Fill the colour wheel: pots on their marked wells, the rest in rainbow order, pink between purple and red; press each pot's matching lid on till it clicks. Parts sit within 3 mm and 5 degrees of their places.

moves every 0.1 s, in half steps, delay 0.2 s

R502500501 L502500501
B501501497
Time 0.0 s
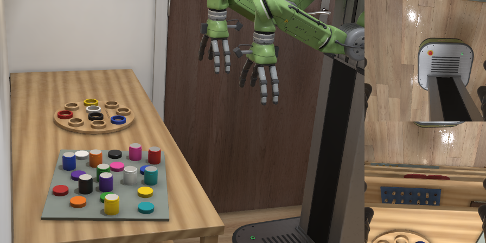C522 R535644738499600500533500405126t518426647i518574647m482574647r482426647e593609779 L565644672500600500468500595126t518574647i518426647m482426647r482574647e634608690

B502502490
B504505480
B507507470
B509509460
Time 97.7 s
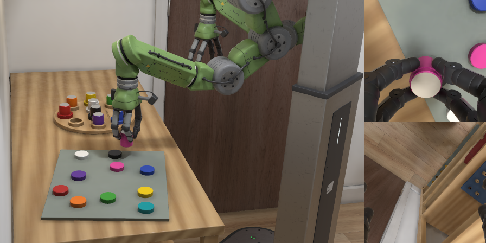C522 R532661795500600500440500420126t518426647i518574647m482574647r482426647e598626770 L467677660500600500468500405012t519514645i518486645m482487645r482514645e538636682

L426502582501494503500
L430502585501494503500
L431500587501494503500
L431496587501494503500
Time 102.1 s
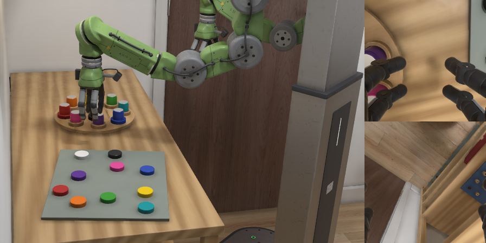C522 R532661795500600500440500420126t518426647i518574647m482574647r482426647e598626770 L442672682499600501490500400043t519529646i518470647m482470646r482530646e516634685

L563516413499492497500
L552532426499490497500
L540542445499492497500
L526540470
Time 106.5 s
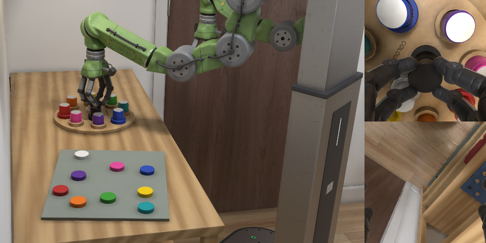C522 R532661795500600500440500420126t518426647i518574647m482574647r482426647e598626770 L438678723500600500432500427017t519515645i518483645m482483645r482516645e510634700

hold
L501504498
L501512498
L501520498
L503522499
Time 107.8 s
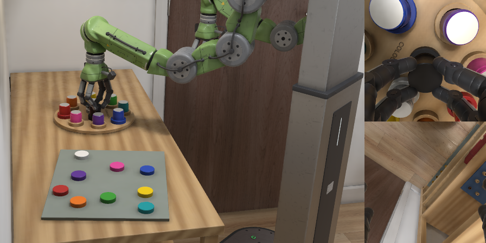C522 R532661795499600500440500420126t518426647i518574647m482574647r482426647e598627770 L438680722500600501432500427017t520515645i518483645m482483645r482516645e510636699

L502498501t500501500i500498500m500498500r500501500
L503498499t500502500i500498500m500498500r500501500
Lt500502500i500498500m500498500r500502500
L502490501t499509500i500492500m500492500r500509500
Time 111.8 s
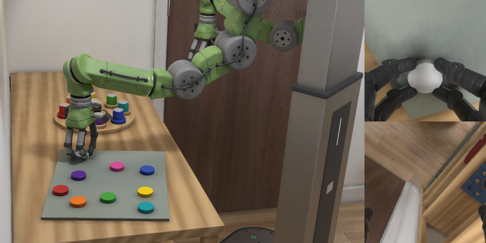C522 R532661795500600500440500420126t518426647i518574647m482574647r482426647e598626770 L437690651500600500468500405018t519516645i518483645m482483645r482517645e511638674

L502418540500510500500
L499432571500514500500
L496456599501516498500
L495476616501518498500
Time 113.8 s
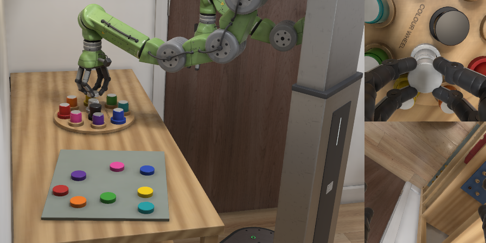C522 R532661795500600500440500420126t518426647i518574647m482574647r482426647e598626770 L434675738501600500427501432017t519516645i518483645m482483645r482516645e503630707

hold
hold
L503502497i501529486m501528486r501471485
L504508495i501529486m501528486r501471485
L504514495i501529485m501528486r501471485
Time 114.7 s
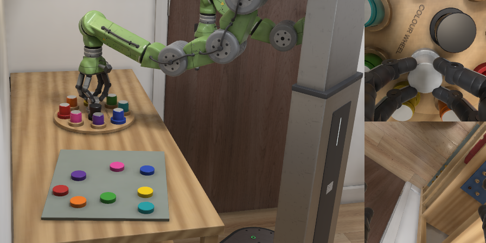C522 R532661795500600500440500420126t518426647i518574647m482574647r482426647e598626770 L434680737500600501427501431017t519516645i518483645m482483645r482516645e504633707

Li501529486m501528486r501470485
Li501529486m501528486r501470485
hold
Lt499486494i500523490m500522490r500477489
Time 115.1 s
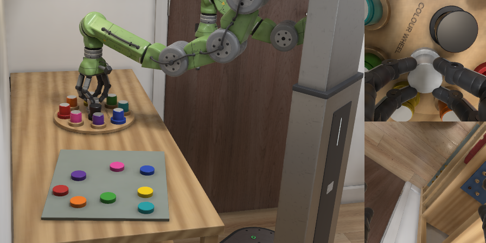C522 R532661795499600500440500420126t518426647i518574647m482574647r482426647e598626770 L434680737499600501427500431017t519516644i518483645m482483645r482516645e504633707

L503512497t500495498i500508497m500508497r500492497
L503504497t500501500i500499500m500499500r500501500
L503500499t500501500i500499500r500501500
Lt500502500i500499500m500498500r500502500
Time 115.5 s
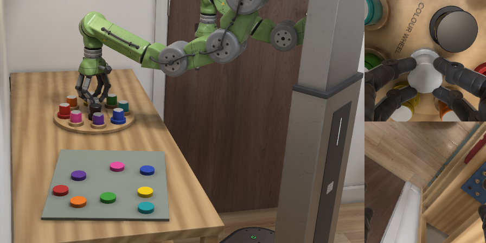C522 R532661795499600500440500420126t518426647i518574647m482574647r482426647e598627770 L434680737500600501427500431018t520516645i518482645m482483645r482517645e504633707

Lt500502500i500499500m500498500r500502500
L505498497t499506500i500495500m500494500r500507500
L505482497t499512501i500490501m500489501r500511501
L503462497t499512501i500490501m500488501r500511501
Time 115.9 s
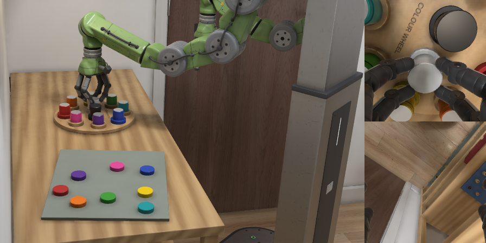C522 R532661795500600500440500420126t518426647i518574647m482574647r482426647e598626770 L434680737500600501427501431023t520518645i518480645m482481645r482519645e504633707

L501456496t499506501i500494501m500494501r500506501
L502464488500498500500t500501501
L500480458500494500500
L500492427498490499500
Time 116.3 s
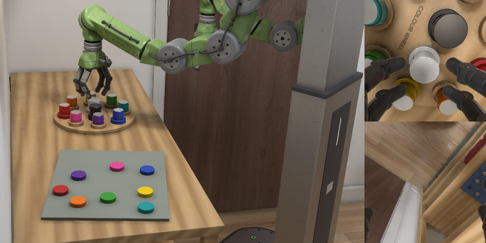C522 R532661795500600500440500420126t518426647i518574647m482574647r482426647e598626770 L434674736500600501427500431044t518530646i518470646m482470646r482530646e504631707

L501498402498488499500
L501498389500486500500
L498500384500486500500
L498500384500488500500
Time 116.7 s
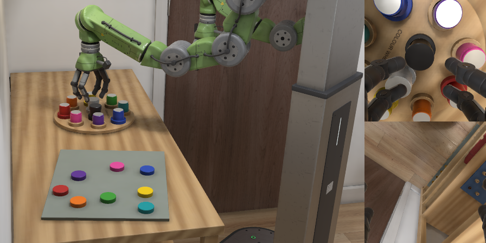C522 R532661795500600500440500420126t518426647i518574647m482574647r482426647e598626770 L434672720500600500433500426043t519529646i518470646m482470646r482530647e506631701

L499500389498488499500
L498498391498486499500
L498498391498486499500
L501498389498488499500
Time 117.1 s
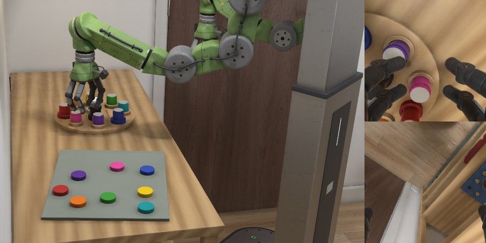C522 R532661795500600500440500420126t518426647i518574647m482574647r482426647e598626770 L433672696500600501440501420043t519529646i518470646m482470646r482530647e508632691

L501500389498488499500
L501498387500486500500
L501498387499486502500
L501496387497488501500
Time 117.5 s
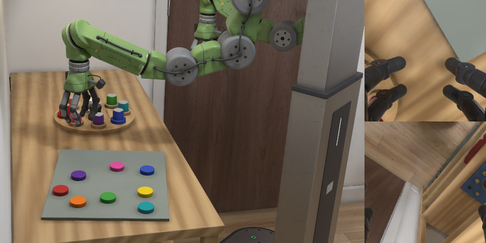C522 R532661795500600500440500420126t518426647i518574647m482574647r482426647e598626770 L432673673500600501448501415043t519529646i518470646m482470646r482530647e507631682

L501498387498488499500
L501498387498486499500
L501500387497486501500
L501500387497488501500
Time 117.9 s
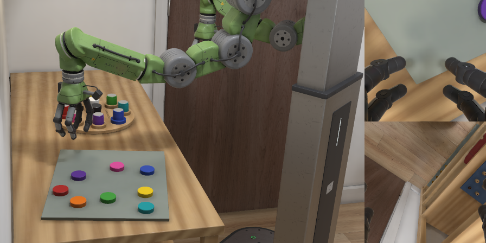C522 R532661795500600500440500420126t518426647i518574647m482574647r482426647e598626770 L432673649501600501456501410043t519529646i518470646m482470646r482530647e504629672

L501498389497488501500
L500494387499486502500
L497494388499486502500
L496500392497486501500
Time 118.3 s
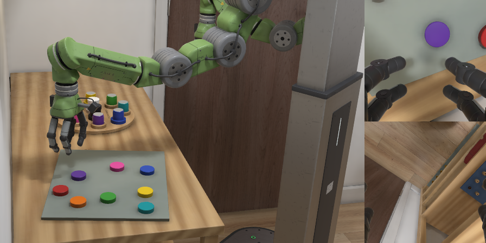C522 R532661795500600500440500420126t518426647i518574647m482574647r482426647e598626770 L432673625500600501465501406043t519529646i518470646m482470646r482530647e500625661

L497520407497488501500
L500538425497488501500
L502540454
L500528479499496504500
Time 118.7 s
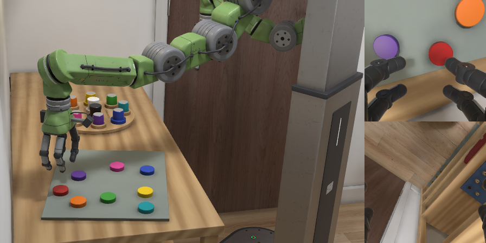C522 R532661795500600500440500420126t518426647i518574647m482574647r482426647e598627770 L431676603501600501474501403043t519529646i518470646m482470646r482530647e495617648

L499514496
hold
L501498503
hold
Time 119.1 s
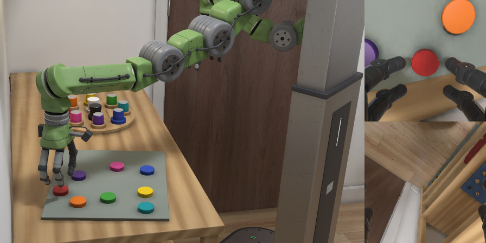C522 R532661795500600500440500420126t518426647i518574647m482574647r482426647e598627770 L430681598500600501477501403043t519529646i518470646m482470646r482530647e494615644

L504502501
L504516499
L506534500t500498500i500502500m500502500r500498500
L506540500t500496499i500506499m500505499r500494499
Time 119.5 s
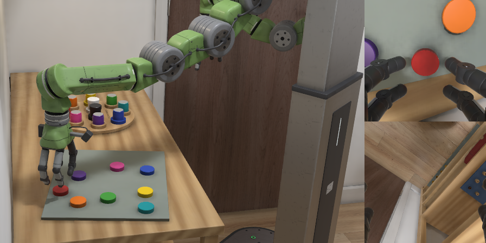C522 R532661795500600500440500420126t518426647i518574647m482574647r482426647e598626770 L430682599500600501477501403043t519529646i518470646m482470646r482530647e494616644

L506534500t500498500i500502500m500501500r500498500
L504522501t500494500i500506500m500506500r500494500
L504512501t500490501i500510501m500510501r500490501
L503504503t500489501i500511501m500511501r500489501
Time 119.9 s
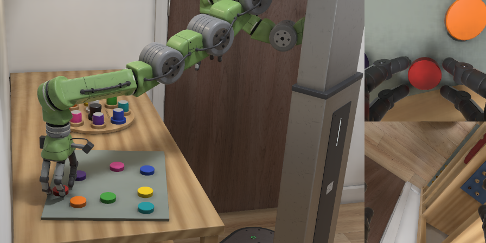C522 R532661795500600500440500420126t518426647i518574647m482574647r482426647e598626770 L431690598500600501477501403037t519527646i518473646m482473646r482527646e494617644

Lt500499500i500505500m500505500r500495500
Lt500491496i500514495m500513495r500487495
L504508501501500498500t500482491i500525488m500525488r500475488
Lt500476489i500531484m500531484r500468484
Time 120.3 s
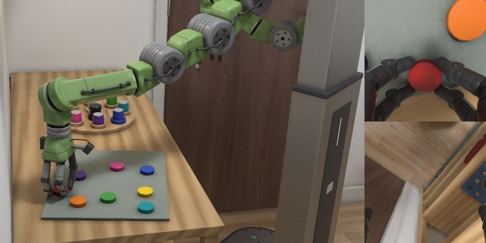C522 R532661795500600500440500420126t518426647i518574647m482574647r482426647e598626770 L431690599499600500477500403023t519519647i518480647m482480647r482519647e494617644

Lt499479490r500470485
L505500504500500500500
L504480508
L502454515
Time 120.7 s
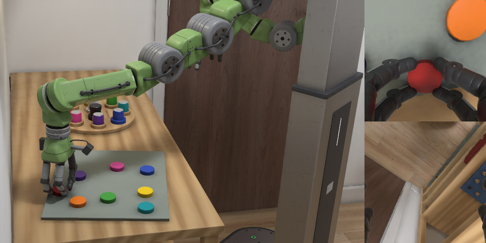C522 R532661795500600500440500420126t518426647i518574647m482574647r482426647e598626770 L431690598500600500477500403017t520515645i518483645m482483645r482516645e493617643

L496430539
L494426567
L491442591
L488464605
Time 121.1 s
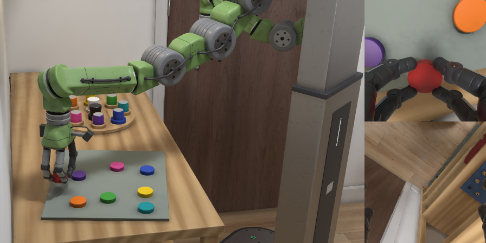C522 R532661795500600500440500420126t518426647i518574647m482574647r482426647e598626770 L430681604500600500477500403016t519515645i518483645m482483645r482516645e495619646

L487484611
L484494612
L485496610
L488496607
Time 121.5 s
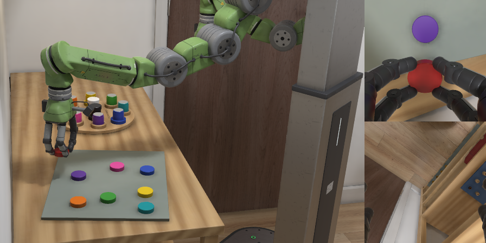C522 R532661795500600500440500420126t518426647i518574647m482574647r482426647e598626770 L427674625499600500477499403016t519515645i518483645m482483645r482516645e497624658

L486496607502502501500
L483496608
L485498608
L487500609
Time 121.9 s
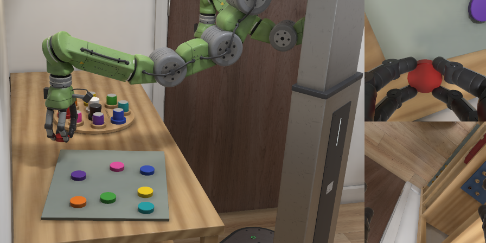C522 R532661795500600500440500420126t518426647i518574647m482574647r482426647e598626770 L424674648499600500476500403016t519515645i518483645m482483645r482516645e497628669

L487500609
L487498609
L488498607
L488498605
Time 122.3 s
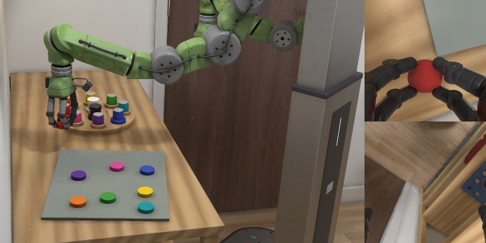C522 R532661795500600500440500420126t518426647i518574647m482574647r482426647e598626770 L420674671500600500476500403016t519515645i518483645m482483645r482516645e496629679

L486496605500502500500e484486545
L486496605e479482546
L484496606e478482545
L484496604502500501500e479482548
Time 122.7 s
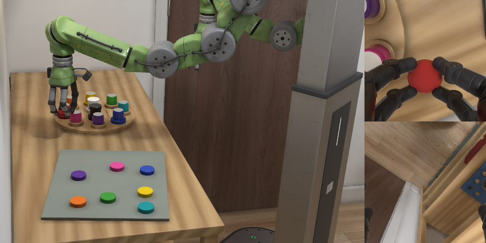C522 R532661795500600500440500420126t518426647i518574647m482574647r482426647e598626770 L417674693500600500475500403016t519515645i518483645m482483645r482516645e494628688

L486494600
L488496593
L493504569
L497510543
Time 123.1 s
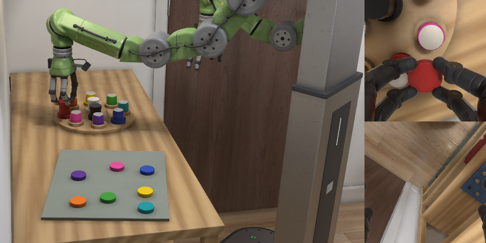C522 R532661795500600500440500420126t518426647i518574647m482574647r482426647e598626770 L414674715501600500475500403016t519515645i518483645m482483645r482516645e489624698

L498514518
L500512506
L502506501
hold
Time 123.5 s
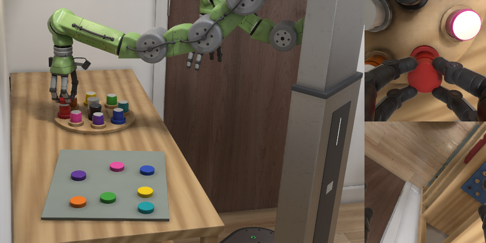C522 R532661795500600500440500420126t518426647i518574647m482574647r482426647e598626770 L412676723501600500476500403016t520515645i518483645m482483645r482516645e487622703

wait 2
Li501530485m501529485r501472486
L503498499i501530485m501529485r501472486
L503502499i501530485m501529485r501472486
L503506499t498481491i501529485m501529485r501472485
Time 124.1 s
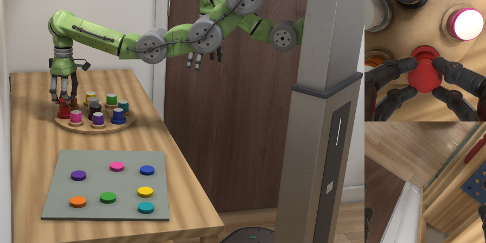C522 R532661795500600500440500420126t518426647i518574647m482574647r482426647e598626770 L412677723500600500475500403016t520515645i518483645m482483645r482516645e487622703

L502512501i501529485m501529485r501472485
L502516501i501530485m501529485r501472486
L501520503i501530485m501529485r501472486
L502520501i501530485m501529485r501472486
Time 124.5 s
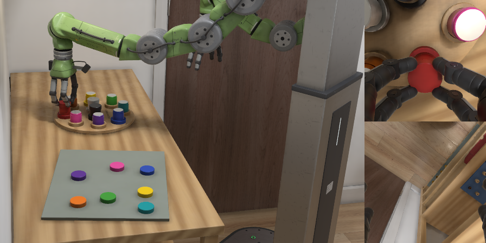C522 R532661795500600500440500420126t518426647i518574647m482574647r482426647e598626770 L412679723500600500476500403016t519515645i518483645m482483645r482516645e487623703

L502520501i501529485m501529485r501471485
Li501529485m501529485r501471485
Li502529485m502529485r502471485
hold
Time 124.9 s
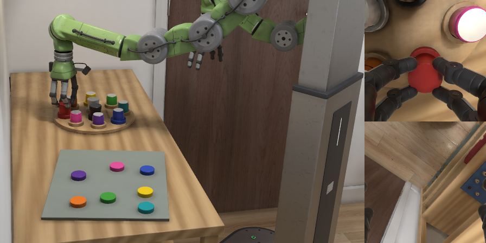C522 R532661795499600500440500420126t518426647i518574647m482574647r482426647e598626770 L412680723499600501476500403016t519515645i518483645m482484645r482516645e487623704

L503518499t499485494i500523490m500522490r500477490
L503512499t500495498i500508497m500508497r500492497
L502504501t500501500i500499500m500499500r500501500
L502502501t500501500r500501500
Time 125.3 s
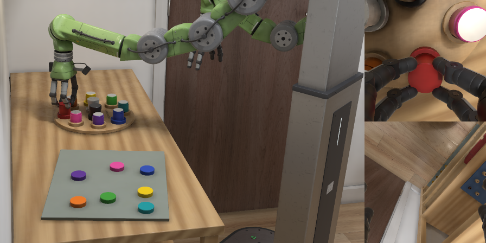C522 R532661795499600500440500420126t518426647i518574647m482574647r482426647e598627770 L412680723499600500476500403016t520515645i518483645m482484645r482516645e487623704

Lt499501500i500498500m500498500r500501500
L504500499t499502500i500498500m500498500r500502500
L504498499t499506500i500494500m500494500r500506500
L502482501t499512501i500488501m500488501r500511501
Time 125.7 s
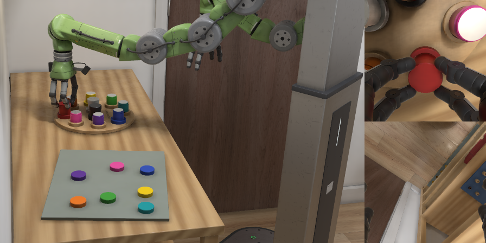C522 R532661795500600500440500420126t518426647i518574647m482574647r482426647e598626770 L412680723500600500475500403021t520517645i518481645m482482645r482519645e487623704

L502462501t499514501i500489501m500488501r500512501
L504456495t499507501i500494501m500493501r500507501
L507464483m500498501r500502501
L513478458500496500500r500499500
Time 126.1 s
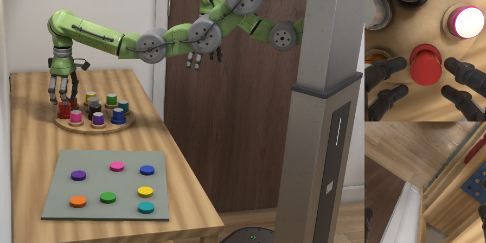C522 R531661795500600500440500420126t518426647i518574647m482574647r482426647e598626770 L412676723500600500475500403044t519530646i518470646m482471646r482529646e487622704

L518492428500492500500t500499500r500499500
L525500405500492500500
L527498393498492499500
L529498386499490497500
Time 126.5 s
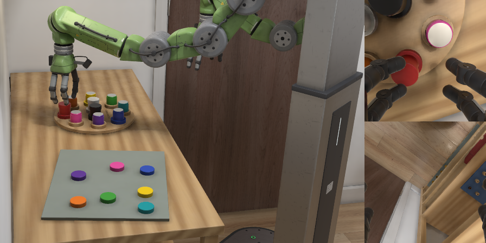C522 R532661795500600500440500420126t518426647i518574647m482574647r482426647e598626770 L414672712499600501479500402044t518530646i518470646m482470647r482530647e489624699

L530498384501490498500
L529500386500492500500
L529502387498492499500
L531502386498492499500
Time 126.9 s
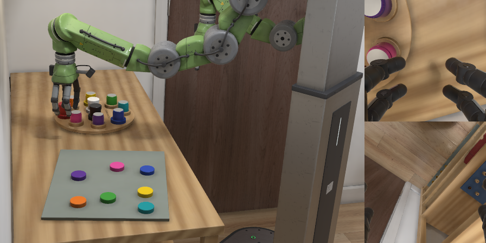C522 R532661795500600500440500420126t518426647i518574647m482574647r482426647e598626770 L420672689499600501485501401044t518530646i518470646m482470647r482530647e495628688

L534500385499492497500
L531498386499492497500
L527498387498490499500
L527498387498490499500
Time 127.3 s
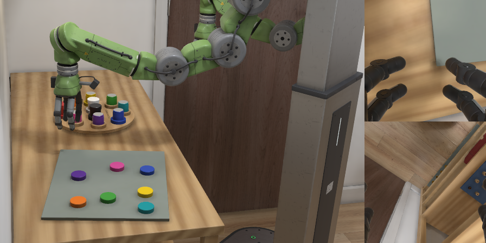C522 R532661795500600500440500420126t518426647i518574647m482574647r482426647e598626770 L426673664500600501491501400044t518530646i518470646m482470647r482530647e500630678

L529498386498492499500
L529498386500492500500
L527498387499492502500
L529498387497492501500
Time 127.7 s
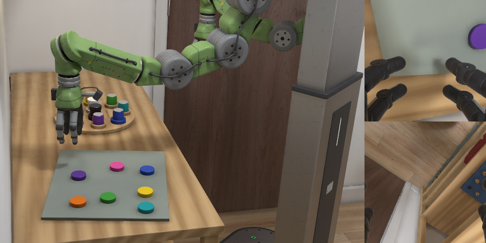C522 R532661795500600500440500420126t518426647i518574647m482574647r482426647e598626770 L431673643500600501497501400044t518530646i518470646m482470647r482530647e502629668

L530498390498490499500
L532498391498490499500
L532496391497492501500
L531498392497492501500
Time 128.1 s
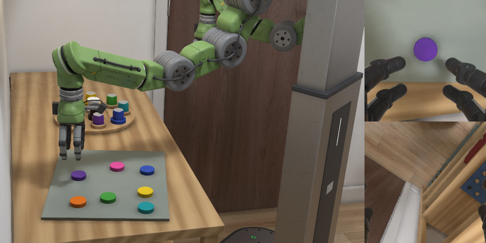C522 R532661795500600500440500420126t518426647i518574647m482574647r482426647e598626770 L437673616500600501504501400044t518530646i518470646m482470647r482530647e502626657

L529504394500492500500
L523522405500492500500
L517538426497492501500
L512538455497494501500
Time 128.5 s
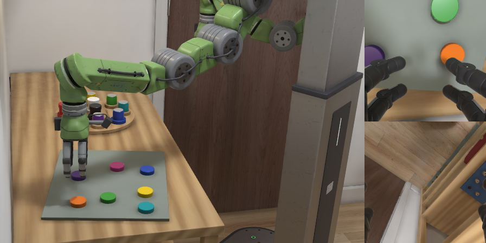C522 R532661795500600500440500420126t518426647i518574647m482574647r482426647e598627770 L443674593501600501510501400044t518530646i518470646m482470647r482530647e501621644

L506526481497496501500
L503512497
hold
hold
